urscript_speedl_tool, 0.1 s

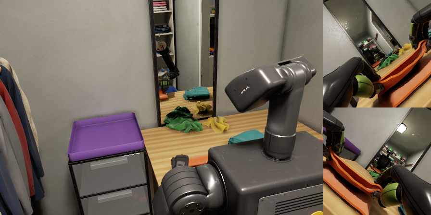R 226 726 996, -38 70 60, -37 -72 59, 1, tips 16 40 123, 22 57 125, 3 56 125, -13 51 122, -28 53 109. L 66 724 964, 9 70 71, -9 72 -69, 2, tips 17 -36 126, 22 -52 126, 4 -53 127, -13 -47 121, -27 -49 109. Base. Camera 1580, -2 40 92, 100 6 0

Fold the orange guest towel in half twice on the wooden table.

speedl(in_tool([0.012, -0.028, 0.003, 0.00, 0.00, 0.00]), a=5) # right
rq_move(255) # right
set_thumb([0.000, 0.000, 0.000]) # right
set_index([0.000, 0.000, 0.000]) # right
set_middle([0.000, 0.000, 0.000]) # right
set_ring([0.000, 0.000, 0.000]) # right
set_little([0.000, 0.000, 0.000]) # right
speedl(in_tool([0.000, 0.025, 0.005, 0.00, 0.00, 0.00]), a=5) # left
rq_move(255) # left
set_thumb([0.000, 0.000, 0.000]) # left
set_index([0.000, 0.000, 0.000]) # left
set_middle([0.000, 0.000, 0.000]) # left
set_ring([0.000, 0.000, 0.000]) # left
set_little([0.000, 0.000, 0.000]) # left
set_base([0.000, 0.000, 0.00])
